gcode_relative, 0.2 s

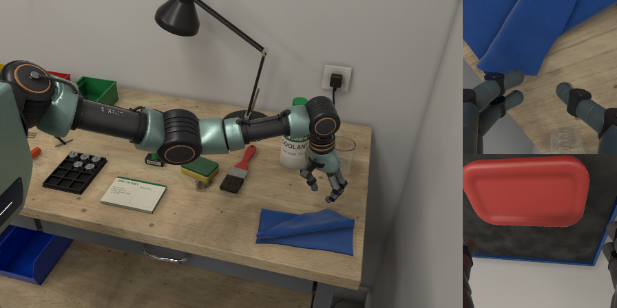R 655 -237 203, 34 -15 -93, 2 99 -15, 126, tips 0 -75 146, 12 74 147, -12 74 147. L 631 539 81, 12 11 -99, -89 46 -6, 32, tips 0 25 145, 12 -24 147, -12 -24 146. Camera 639 -389 877, -21 77 -61, 96 27 1

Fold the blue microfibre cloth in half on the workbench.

T2 G91 G1 X0.0 Y0.6 Z0.8 A0.0 B0.0 C0.0 S32.5
